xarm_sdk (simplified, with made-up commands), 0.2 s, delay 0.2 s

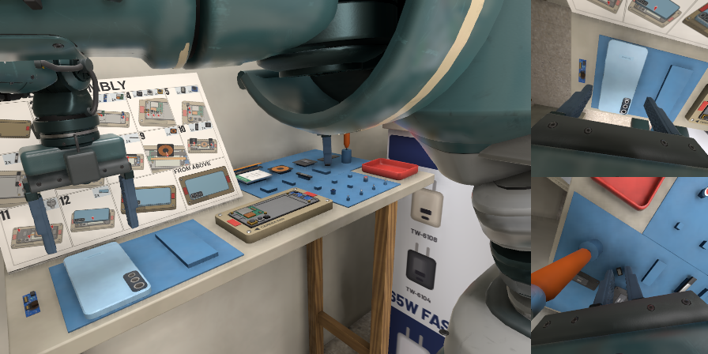R 504 -262 22, -3 -3 -100, -69 73 0, 20. L 362 341 74, 0 0 -100, 1 -100 0, 92. Base. Camera -116 395 271, 77 -56 -31, -60 -80 -6
right.set_servo_cartesian([503.9, -261.8, 21.8, 179.9, -2.4, -136.6])
right.set_gripper_position(151)
left.set_servo_cartesian([361.7, 340.7, 73.9, -179.8, -0.1, 0.4])
left.set_gripper_position(707)
base.move(0.0, 0.0, 0.0)

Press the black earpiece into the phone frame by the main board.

right.set_servo_cartesian([503.1, -262.4, 18.0, 180.0, -2.4, -136.6])
